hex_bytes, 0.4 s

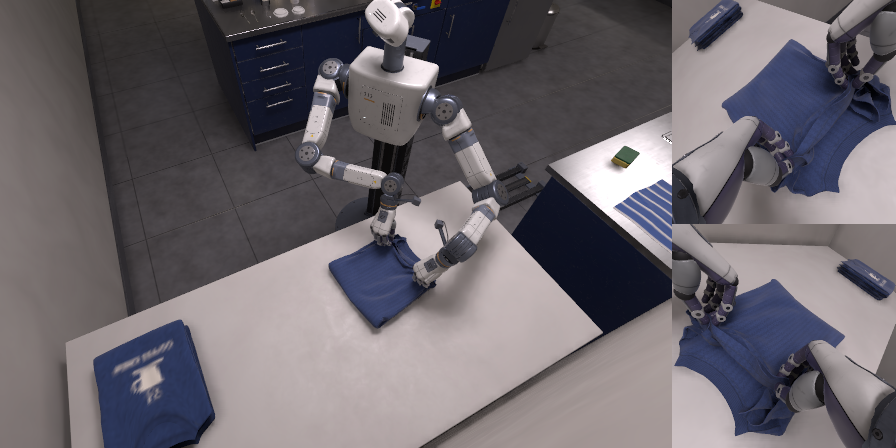R 199 1125 739, 29 96 -6, -59 13 -80, 1, tips 16 41 122, 20 57 125, 4 58 125, -13 54 122, -27 55 109. L 304 1123 600, 19 96 21, 93 -24 29, 0, tips 16 -41 123, 22 -56 126, 4 -55 125, -12 -50 122, -27 -52 110. Base. Camera 1183, 0 81 59, 100 0 0

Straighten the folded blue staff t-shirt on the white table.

8087CC7ED80980B801EB97F07538308118778227FD8418138008558017FF856800800800800800800800FFF800800800800800800800800800800800800800800800800800800
